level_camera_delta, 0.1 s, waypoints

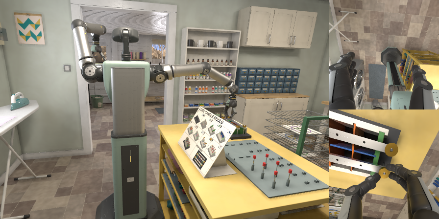R 577 486 1621, -2 100 0, -53 -1 85, 17, tips 0 -17 144, 23 13 145, 0 18 146, -23 78 145. L -591 72 1771, 0 100 0, 97 0 24, 126, tips 0 76 145, 23 -74 147, 0 -74 147, -23 -74 147. Base. Camera 1432, 1 26 96, 100 -3 0

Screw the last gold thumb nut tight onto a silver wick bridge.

R502500495498583499485t500507497i500496499m500492498r500500500 L500500500500500500500 B501500500
